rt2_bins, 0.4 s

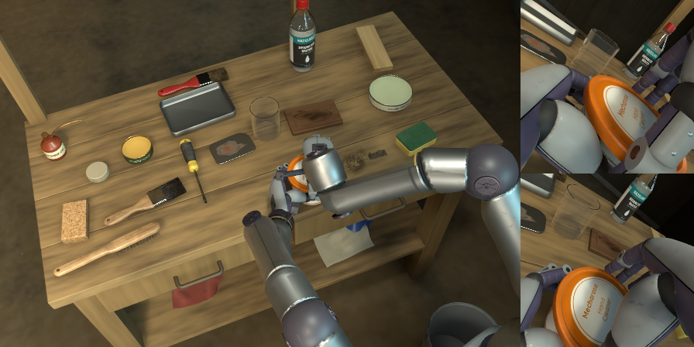R 615 -224 97, 7 -8 -99, 62 -78 11, 106, tips 17 -14 134, 29 116 137, 5 114 138, -17 110 134. L 629 -231 47, -19 -93 -31, -98 20 0, 99, tips 16 12 135, 27 -104 138, 5 -103 138, -16 -100 134. Camera 172 389 1143, 42 -41 -81, -76 -65 -7

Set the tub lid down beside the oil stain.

0 128 128 128 128 128 128 21 128 131 129 128 126 129 128 125 128 128 127 128 128 128 128 128 128 128 53 128 128 128 128 128 128 128 128 128 128 128 128
